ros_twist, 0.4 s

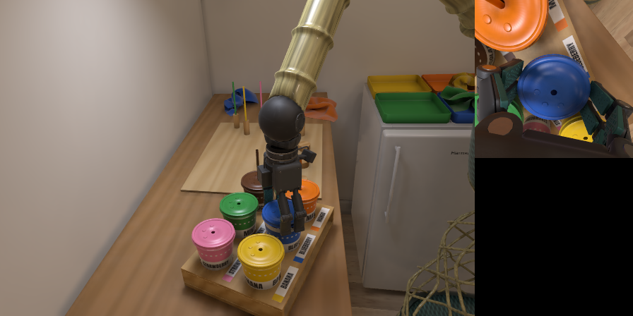R 632 238 935, 0 0 -100, -47 88 0, 93. Camera 555 854 1438, 23 -84 -49, -97 -22 -8

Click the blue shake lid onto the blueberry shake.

twist: {linear: {x: -0.001, y: 0.001, z: -0.015}, angular: {x: 0.00, y: 0.00, z: 0.00}}
gripper: {position: 0.083}
